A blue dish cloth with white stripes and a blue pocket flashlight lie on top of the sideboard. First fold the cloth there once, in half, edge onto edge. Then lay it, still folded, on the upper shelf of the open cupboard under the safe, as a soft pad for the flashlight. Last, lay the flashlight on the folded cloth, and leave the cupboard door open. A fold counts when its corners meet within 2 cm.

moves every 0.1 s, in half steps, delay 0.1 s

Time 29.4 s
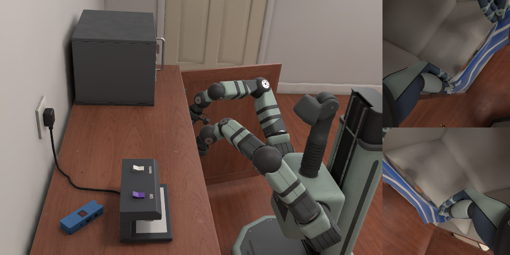C530 R514727613517599501402517490000t513537605i517546606m502541606r489538602e591676645 L519728566519597515598483490000t513466605i519455606m503457605r490462602e576669502

R468500502496500537500e504558545 L469500504503498537500
R469502504496500537500e503560541 L469500501503498537500
R471500503497500538500e502566539 L469500501504498538500
R469500501497500538500e502566535 L469500501504498538500
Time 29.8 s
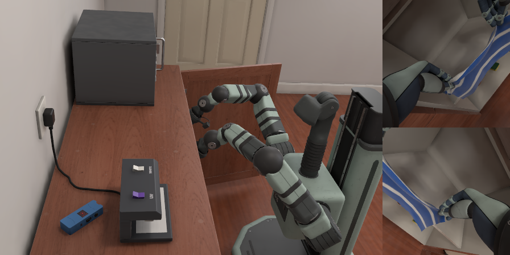C530 R507728614493600498401493490000t513536605i517546606m502541606r489538602e592685652 L512728567495599516599506491000t513465605i519455606m503457605r490462602e576668501

R468502502497500536500e501566531 L468502502503498537500
R468500502497500536500e502570528 L469502504503498537500
R471500503496500537500e504572524 L469502501503498537500
R471502503497500536500e509566520 L471502503502500535500
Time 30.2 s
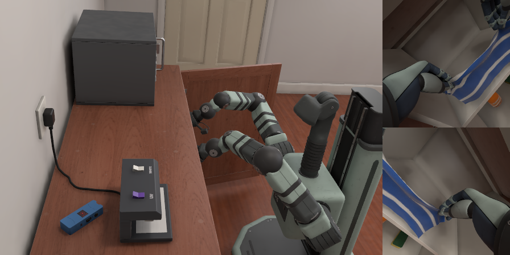C530 R498728614464593495407463491000t513536605i517546606m502541606r489538602e592703660 L503728568465592519593537493000t513465605i519454606m503456605r490462602e576669503

R477500501497500528500 L478502503502500528500
R486500500498500518500 L486500500501500519500e487514506
R494498499499500510500 L494498499501500509500
L499498498
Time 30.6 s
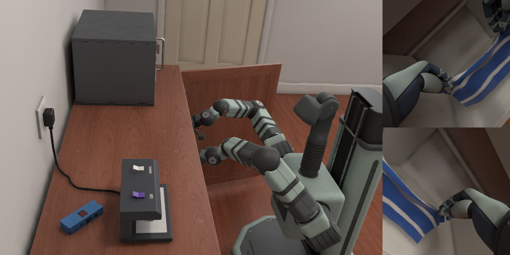C530 R493728615448585494415447492000t513536605i517546606m502541606r489538602e594710662 L498728569449584519585553493000t513465605i519454606m503456605r490462602e574672505

L502498499501500502500
hold
hold
hold
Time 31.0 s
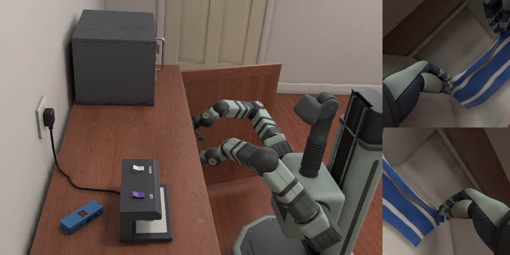C530 R493728615447585494416447492000t513536605i517546606m502541606r489538602e594710662 L498728568449584520584553494000t513465605i519454606m503456605r490462602e574672505

hold
hold
hold
hold
